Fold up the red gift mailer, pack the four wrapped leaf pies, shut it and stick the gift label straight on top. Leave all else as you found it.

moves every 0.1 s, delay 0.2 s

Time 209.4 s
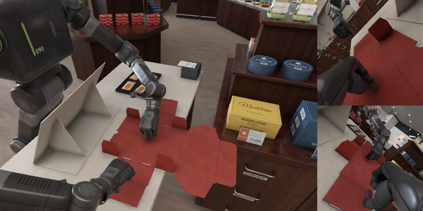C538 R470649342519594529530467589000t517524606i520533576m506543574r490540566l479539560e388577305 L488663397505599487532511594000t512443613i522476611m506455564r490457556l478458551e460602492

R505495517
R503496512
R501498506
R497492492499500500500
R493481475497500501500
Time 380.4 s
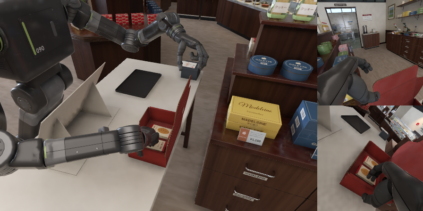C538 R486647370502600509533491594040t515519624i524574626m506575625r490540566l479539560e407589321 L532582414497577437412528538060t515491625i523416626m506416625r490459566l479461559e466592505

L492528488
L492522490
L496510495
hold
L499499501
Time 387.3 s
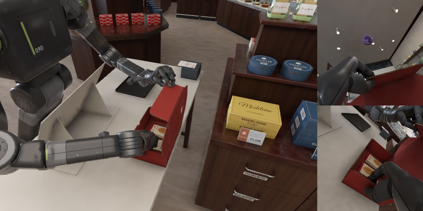C538 R486650370503599510533490594003t515535624i524552626m506553625r490542556l478542551e407591322 L513604415552514416482598505000t515460624i524449626m506448624r490457556l478458551e433616514

L507514497497500488500
L508514497497500488500
L508514497497500488500
L508514497497500489500
L509515497498500493500
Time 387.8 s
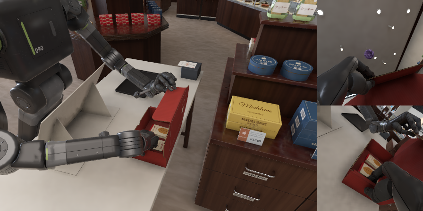C538 R486650370503599510533490594003t515535624i524552626m506553625r490542556l478542551e407591322 L515608414553493415508600496000t514460624i524449626m506448623r490457556l478458551e438617504

L511515496
L512515495i493524487m498519487
L512515495
L509513497
hold
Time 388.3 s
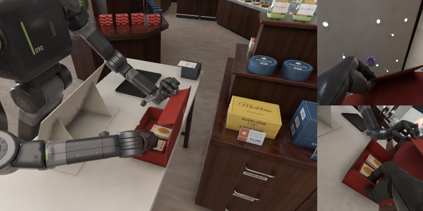C538 R486650370503599510533490594003t515535624i524552626m506553625r490542556l478542551e407591322 L519612413551483416518598491000t513460624i524450626m507446624r490457556l478458551e444616493

Lt507461477i493524487m497523486
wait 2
L493502503504499507500
L485494506506499511500
L485490506507500514500
L493489504507500516500t509461477
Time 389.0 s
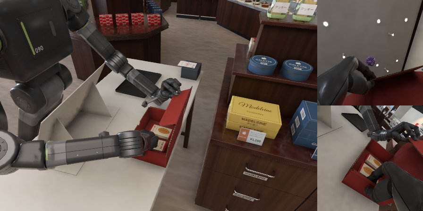C538 R486650370503599510533490594003t515535624i524552626m506553625r490542556l478542551e407591322 L519612413552484416517598492000t513460624i524450626m507446624r490457556l478458551e444616493

L497489502506500516500
L498488501506499516500
L500489500505499515500t508460476m498519488
L502489499505500513500
L503489499504500511500
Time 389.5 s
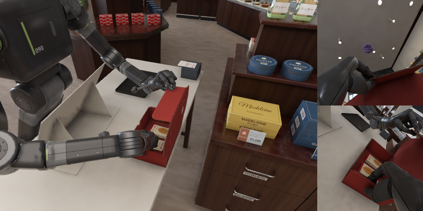C538 R486650370503599510533490594003t515535624i524552626m506553625r490542556l478542551e407591322 L514606414553507415491600503000t514461624i524450626m506449623r490457556l478458551e435617509

L503489499504500510500
L502493500502500507500
L501496500
hold
hold
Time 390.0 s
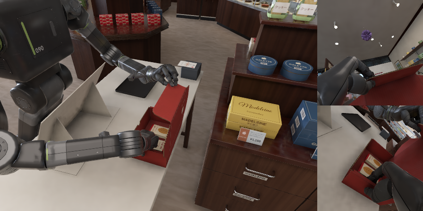C538 R486650370503599510533490594003t515535624i524552626m506553625r490542556l478542551e407591322 L515602414550523416472596510000t515461624i524450626m506449623r490457556l478458551e434615514

hold
hold
L500500500
L500501500
hold
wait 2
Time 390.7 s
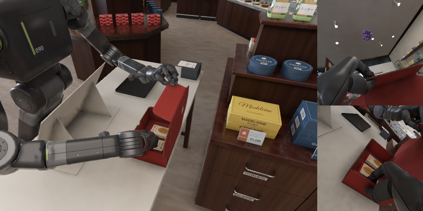C538 R486650370503599510533490594003t515535624i524552626m506553625r490542556l478542551e407591322 L515602414550523416472596509000t515461624i524450626m506449623r490457556l478458551e434615514

R498507499t503524491i497487495m499490495 L501499500501500501500t504478491i496512495m499510495
R498505499t500501500i500499500m500499500e501498498 L501499499t501500500i500501500m500501500
R498504499t500499500i500501500m500501500e501498498 L501498499501500502500t500501500i501499500m500499500
R499502499t500499500i499501500m500501500 L499497501501500503500t500501500i501499500m501499499
R499499499t500499499i499502499m500501499 L491492509501500503500t500501499i500498500m500498499
R499494499t500498500i500506501m500503500 L484488518501500503500t500502500i500498500m500498500
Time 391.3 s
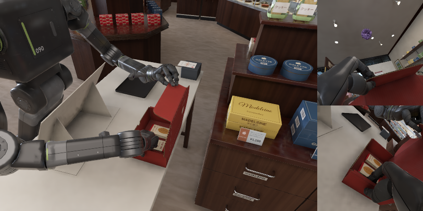C538 R486650370503600509533490594006t515533624i525554627m506555625r490542556l478542551e407590321 L515602414549525416470595510000t514463625i524448626m505448624r490457556l478458551e435615514

R498475499t500494499i501514499m500509500r500500503l500499503 L481486523501500503500t501508500i501487500m501491501r500501502l500501501
R498459499500501500500t500488500i500520498m500514501r500499504 L484489524501500503500t501512500i500483500m501485502r500502506l501503503
R499468495504506502500t500485500i499519498m500517500r501497504l501498506 L499505528500501507500t501516500i499482499m501481501r500501505l501502505
R498487491509510504500t500491500i500512499r500499505l501499503 L516524531499503511500t500512500i499488499m500486501
R498497488511513505500t500497500i500504500m500507500r500500504 L526532532500503514500r500500502l500500502
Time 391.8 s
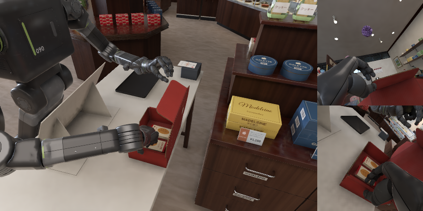C538 R486641369503600509534490594024t515525624i524565626m506564625r490542559l478541553e406587318 L509597423548529417465593512019t515471624i524436626m506438624r490459559l478460553e428613524

R499499488510514506500r500501503l500500502 L528532531501502516500r500500502l500500502
R499498488510514506500r500500502 L526527527503500517500r500500502
R498497489510514506500r500500502 L524522523504499517500r500500502l501500502
R498496489509514505500l501500502 L522517517505498517500
R500496488508514505500 L519513512506497517500l500500502
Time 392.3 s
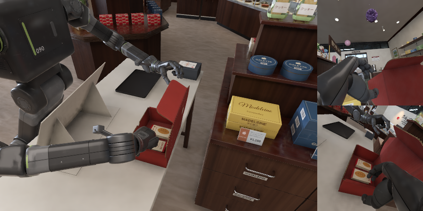C538 R485638364498596526555479581044t515517624i524576625m506576625r490541564l478539558e400588315 L521612438536541416443580515044t515483624i523424625m506424625r490459564l478461558e436600536

R500497488508514506500 L517510508507496517500r500501501l500500501
R501497488508515507500e490497494 L514508505507495516500
R501496489507515507500 L512505503507494516500r500501501
R501495489507515506500 L510502501507494516500
R501495489506515506500 L509500498507494515500
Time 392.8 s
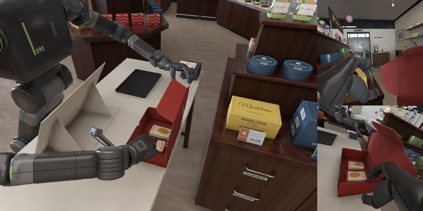C538 R486636359497591542577475559044t515517624i523576625m506576625r490541566l479539559e394588313 L531621445524559423420557519044t515483624i523424625m506424625r490460566l478461560e445590538

R501495489506516506500 L508500496508493515500
R502495490505516506500 L507499494507493515500
R503494490505516507500 L508497493507493515500
R504493490504516507500 L507496492507492515500
R504493490504516506500 L506495490507492515500
